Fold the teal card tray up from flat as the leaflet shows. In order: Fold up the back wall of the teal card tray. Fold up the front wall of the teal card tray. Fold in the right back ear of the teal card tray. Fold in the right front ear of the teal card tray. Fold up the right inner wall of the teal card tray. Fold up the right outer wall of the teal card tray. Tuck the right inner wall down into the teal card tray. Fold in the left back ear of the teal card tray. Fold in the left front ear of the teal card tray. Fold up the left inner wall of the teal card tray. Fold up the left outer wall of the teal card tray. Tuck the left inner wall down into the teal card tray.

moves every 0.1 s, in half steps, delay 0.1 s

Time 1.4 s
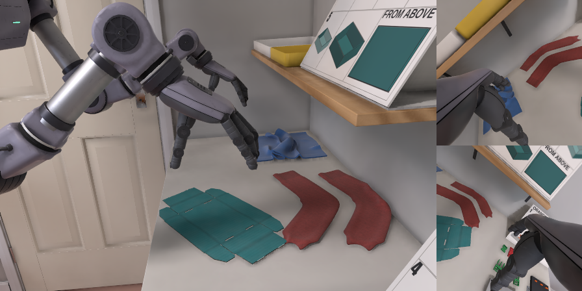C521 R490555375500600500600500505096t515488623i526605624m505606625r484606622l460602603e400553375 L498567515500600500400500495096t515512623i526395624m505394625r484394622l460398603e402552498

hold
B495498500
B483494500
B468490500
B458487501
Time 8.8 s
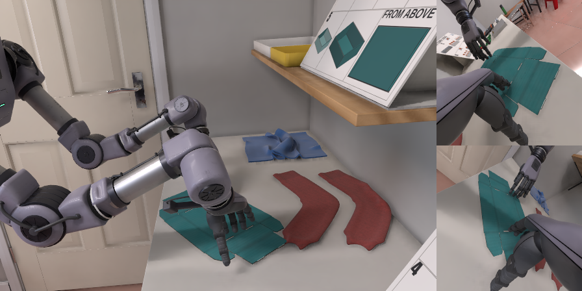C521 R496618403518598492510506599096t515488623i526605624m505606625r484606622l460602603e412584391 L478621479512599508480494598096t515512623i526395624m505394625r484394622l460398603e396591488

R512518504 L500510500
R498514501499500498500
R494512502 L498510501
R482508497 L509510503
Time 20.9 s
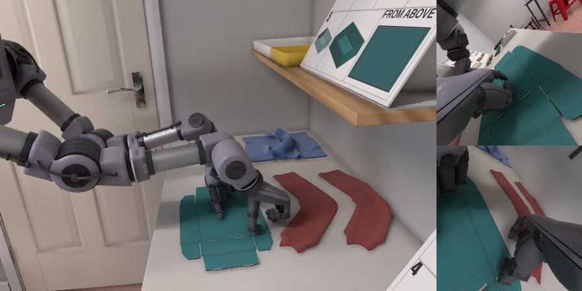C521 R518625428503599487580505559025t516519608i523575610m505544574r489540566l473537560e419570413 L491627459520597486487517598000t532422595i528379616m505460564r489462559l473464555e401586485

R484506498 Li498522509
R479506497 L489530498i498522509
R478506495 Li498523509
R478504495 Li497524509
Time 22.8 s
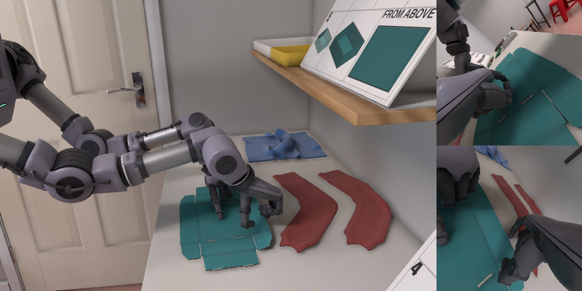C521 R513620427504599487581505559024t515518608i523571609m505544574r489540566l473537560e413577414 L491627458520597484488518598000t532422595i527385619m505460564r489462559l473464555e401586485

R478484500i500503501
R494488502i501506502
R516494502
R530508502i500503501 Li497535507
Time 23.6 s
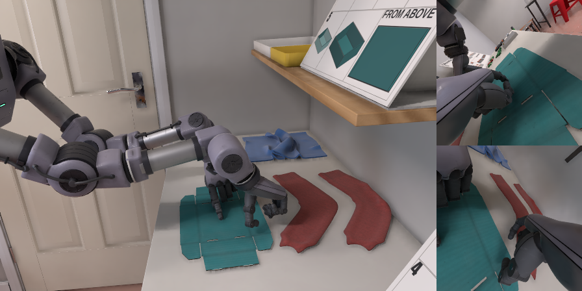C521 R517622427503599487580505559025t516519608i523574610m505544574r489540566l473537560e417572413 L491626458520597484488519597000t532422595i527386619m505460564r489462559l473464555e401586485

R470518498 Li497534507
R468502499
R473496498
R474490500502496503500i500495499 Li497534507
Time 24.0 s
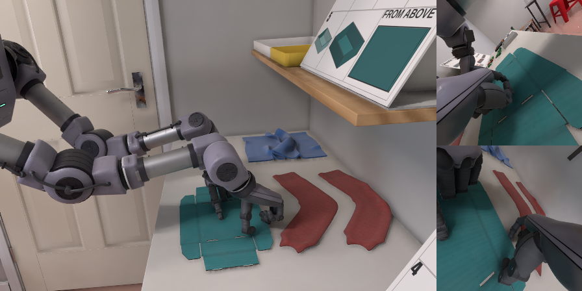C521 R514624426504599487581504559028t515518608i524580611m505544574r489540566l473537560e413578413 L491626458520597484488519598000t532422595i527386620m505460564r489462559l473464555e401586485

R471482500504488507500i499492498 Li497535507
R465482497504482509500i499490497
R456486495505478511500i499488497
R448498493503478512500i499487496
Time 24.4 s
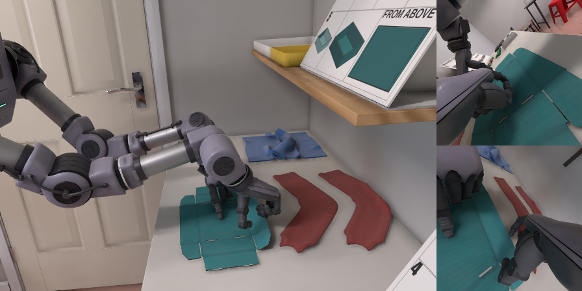C521 R511618425503599490576504564029t515518608i524581611m505544574r489540566l473537560e412579411 L491626458520597484489519598000t532422595i527386620m505460564r489462559l473464555e401586485

R446510490503478512500i499487497 Li496536506
R446522487501478513500i499488499
R459516488503480512500
R464518492502484511500i499493500
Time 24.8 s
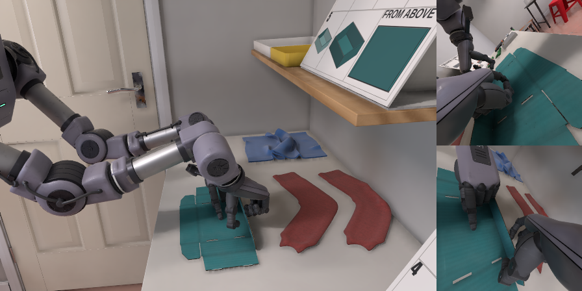C521 R503617423499600493566506575025t515518608i523574609m505544574r489540566l473537560e411581408 L490626457520597484488519598000t532422595i527387620m505460564r489462559l473464554e400587485

R461528494
R467530497
R474532500i500495500
R474534500i500495500
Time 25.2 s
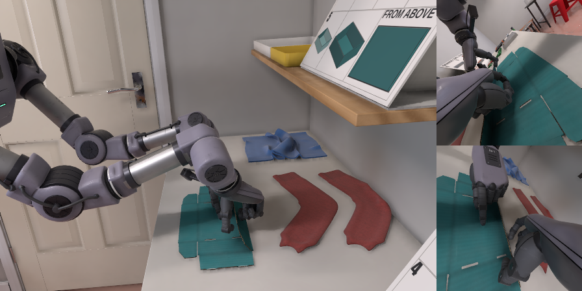C521 R500619422497600494563507578024t516519608i523572608m505544574r489540566l473537560e409583407 L491626457521596484488519597000t532422595i527388620m505460564r489463559l473464555e400587485

R476530499i500497502
Ri500499502 Li497533506
Ri500501503
Ri500502503 Li497532506
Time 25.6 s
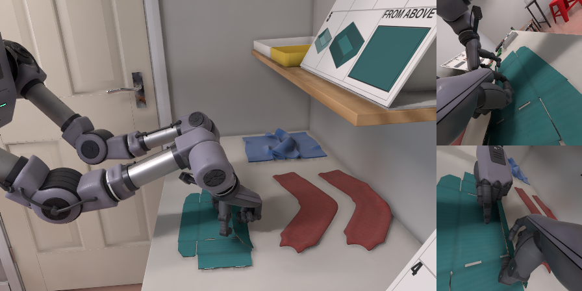C521 R499621423496600494562507578023t516519608i523570607m505544574r489540566l473537560e408585407 L491626458520597484488519598000t532422595i527388620m505460564r489463559l473464555e401586485

Ri500503504
Ri500503504
Ri500504504
Ri500505504
Ri500505505
Ri500506505
Ri501507505
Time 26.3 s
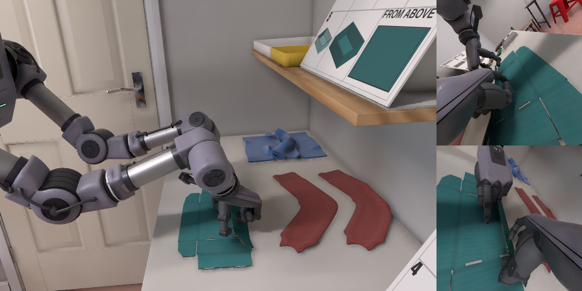C521 R499621422496600494562507578024t516519608i523571608m505544574r489540566l473537560e408585407 L491626458520597484488519598000t532422595i527388620m505460564r489463559l473464555e401586485

hold
Ri501508505
Ri501508505
Ri501509505
Ri501509505
hold
hold
hold
hold
hold
hold
hold
hold
hold
hold
hold
Li497532506
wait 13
Ri500506504
hold
hold
R472498504498508504500t500497500i501509504
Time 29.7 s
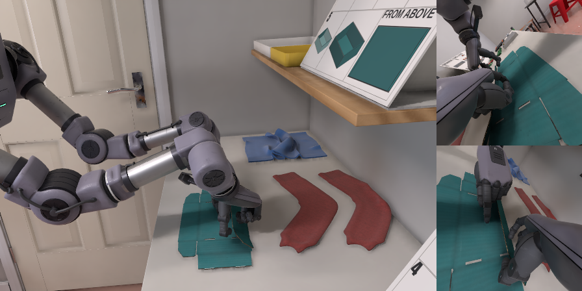C521 R499621422497600494562507578026t515518608i523575610m505544574r489540566l473537560e408585407 L491626458520597484488519598000t532422595i527388620m505460564r489463559l473464555e401586485

R460476504499516503500t500494504i501515507
R450476508507506500500t500491509i501514509
R456486505515490497500i501511508
R456492502520480494500i500504505 Lr500500499
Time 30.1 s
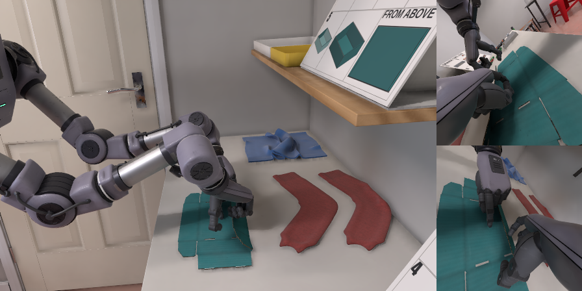C521 R493616423497600498566503575041t515511614i525592619m505544574r489540566l473537560e403590408 L491626458520597484488519597000t532422595i527388620m505460564r489462559l473464555e401586485

R454494503522478493500t500498502i500497502
R456490505522478493500i499492499 L482540509
R460488504522482493500i499492498 L478540510
R454490510525490494500 L474540507
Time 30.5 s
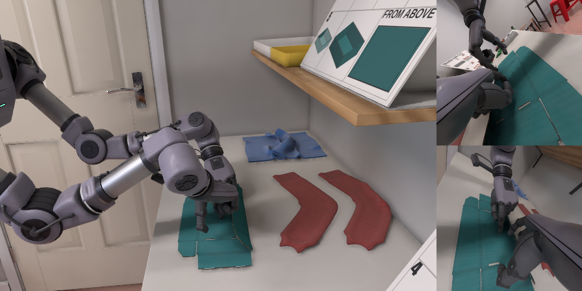C521 R485614424502599513554488583043t515508618i524589621m505544574r489540566l473537560e397595401 L491626458521597484487518597000t532422595i527388620m505460564r489462558l473464555e400587485

R451494517528502496500i500497499 L471540507
R447496522529506498500 L470542509i497531506
R446498520528508496500 L472542508
R447508525521506499500
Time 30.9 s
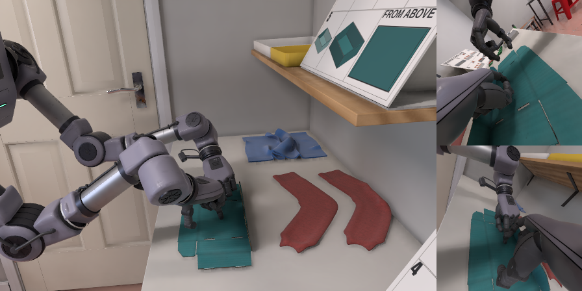C521 R477611428506595531553471579041t515508618i524585620m505544574r489540566l473537560e386602398 L490626458521597485485518597000t532422595i527388621m505460564r489463558l473464555e399588484

R447518529514506503500
R450522530510506505500
R452524526508504505500
R467532519
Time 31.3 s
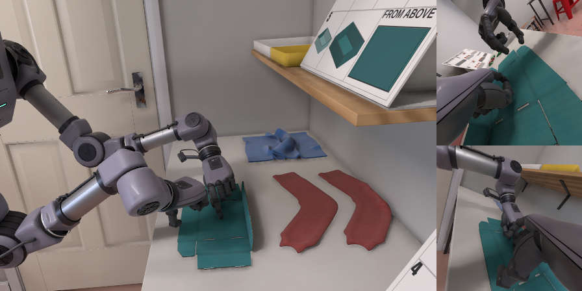C521 R469613434507591540557463573041t515508618i524585620m505544574r489540566l473537560e376606402 L490626458521597485485518597000t532422595i527388621m505460564r489463558l473464555e399588484

R486540511
R495536503501500502500 Li497532506
R498524501
R503512501
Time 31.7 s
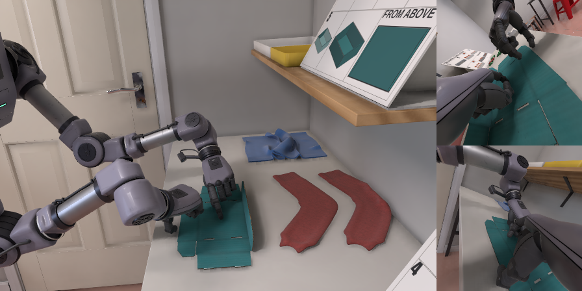C521 R467620435507591541558463573041t515508618i524585620m505544574r489540566l473537560e374606403 L490626458521597485485518597000t532422595i527388621m505460564r489463558l473464555e399588484

R510506501 Li497532506
R513506501
R514506503t496501500
R509504503t494503500 Li497532505
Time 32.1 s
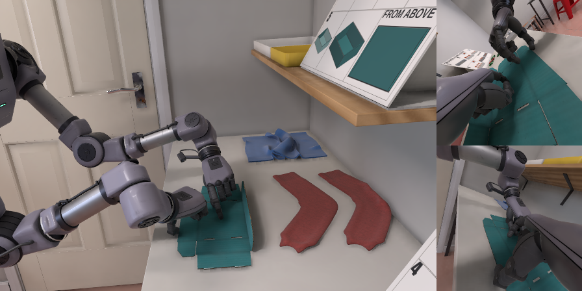C521 R470620435506591541558464573044t522505618i524585620m505544574r489540566l473537560e377605402 L490626458521597485484518597000t532422595i527389621m505460564r489463558l473464555e399588484

R504504502
Rt490506500 Li497533505
Rt489507499
Rt487508499
Rt486508498
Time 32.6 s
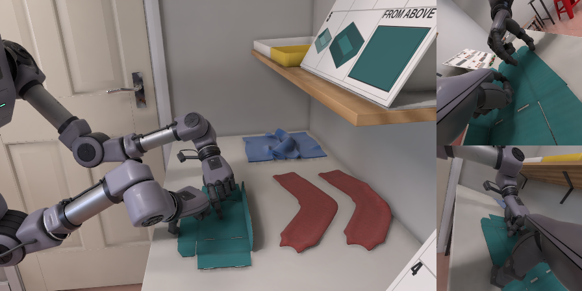C521 R471620435505591540559465572044t524505619i524585620m505544574r489540566l473537560e378605402 L490626458521596485484519597000t532422595i527389621m505460564r489463558l473464555e399588484

R500504504t485508498
R498502504t484509497 Li497532505
R495500503t483509497
R497496502t484509497
R499490503t484509497
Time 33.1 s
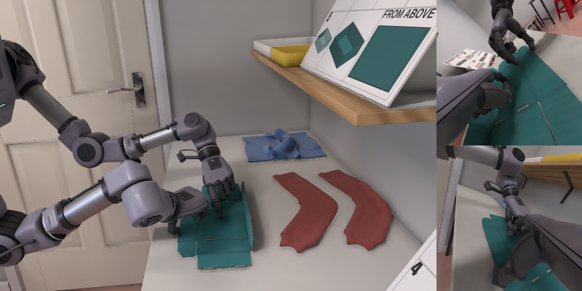C521 R470620435505591541559465572043t520506619i524585620m505544574r489540566l473537560e377605402 L490626458521596485484519597000t532422595i527389621m505460564r489463558l473464555e399588484

R504486502t484509497
R507484503
R511482502t486509496
R516482502t486510496
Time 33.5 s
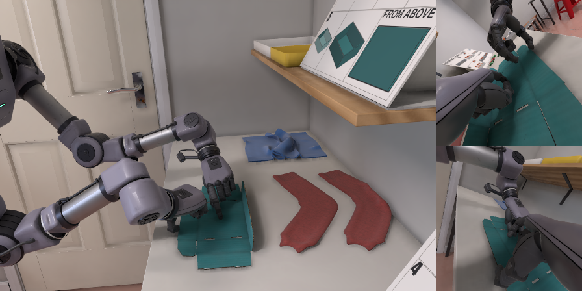C521 R470618435505591541560464572043t518506619i524585620m505544574r489540566l473537560e378605403 L490626458521597485484519597000t532422595i527389621m505460564r489463558l473464555e399588484

R520482501
R521482503
R514486503t501500500
R500490500t508494503
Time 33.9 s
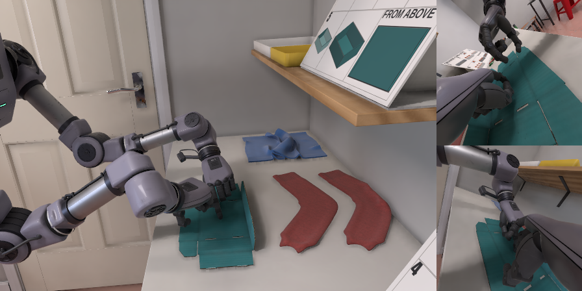C521 R475614436507591541558463572033t505516615i524585620m505544574r489540566l473537560e382603402 L490626458521597485485519597000t532422595i527389621m505460564r489463558l473464555e399588484

R480494494t509493503
R459504491
R449524487t503498500
R458538487
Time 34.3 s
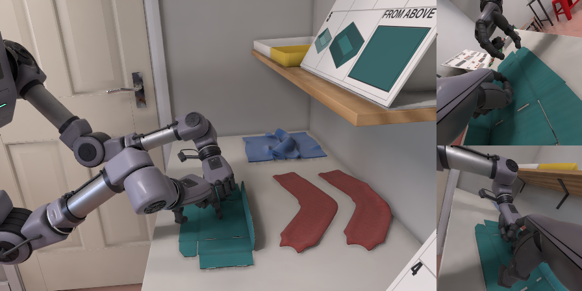C521 R471613434507591541558463573040t514509618i524585620m505544574r489540566l473537560e378605401 L490626458521597485485519597000t532422595i526389621m505460564r489463558l473464555e399588484

R474542486
R491534487 Li497531505
R508520490
R517508489
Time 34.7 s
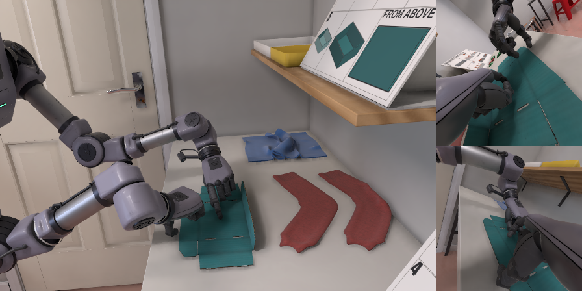C521 R469620431507591541558463573041t515508618i524585620m505544574r489540566l473537560e376606397 L490626458521597485485519597000t532422595i527389621m505460564r489463558l473464555e399588484

R517496489
R516490488501502497500t495502500
R516480488501502490500t494502500
R518470491504502483500t488504500
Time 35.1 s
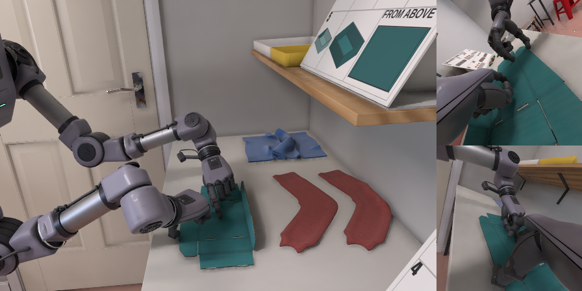C521 R472619429507591542559463572044t524505619i524585620m505544574r489540566l473537560e378605395 L490626458521597485484519597000t532422595i527389621m505460564r489463558l473464555e399588484

R525466494506500477500t487505499
R532470494506500477500t484507498
R541482493506500477500t484508498
R544494495505500478500t484508497
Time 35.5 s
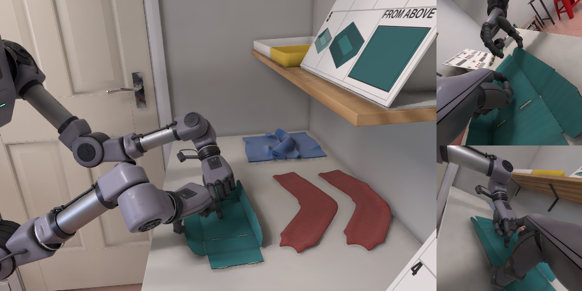C521 R478612428519588545555453569045t523504619i524585620m505544574r489540566l473537560e380605391 L490626458522596485484519597000t532422595i526390621m505460564r489463558l473464555e399588484

R538506497506500480500t483508498 Li497529505
R531514499505500482500t485505499
R519522500506498484500t488502500
R508520497505498485500 Li497528505
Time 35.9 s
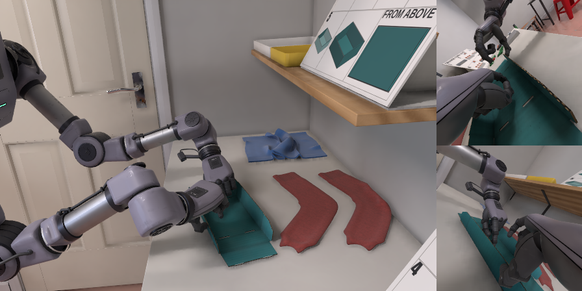C521 R487612427529583547549445567037t510512617i524585620m505544574r489540566l473537560e383604389 L490626458521596485485519597000t532422595i526391622m505460564r489463558l473464555e399588484

R501526497t496500500 Li497528505
R496526498502500496500t497499500 Li497527505
R494520499t498497501
Rt500495501
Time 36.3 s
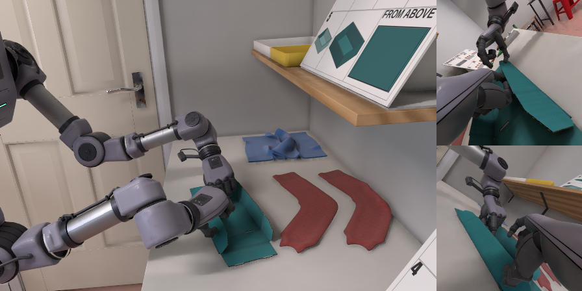C521 R489615427534581549546441567035t506514616i524585620m505544574r489540566l473537560e383604388 L490626458521596485485519597000t532422595i526391622m505460564r489463558l473464555e399588484

Rt502494501 Li497527505
Rt503493501 Li498526505
Rt504492502
Rt505493502
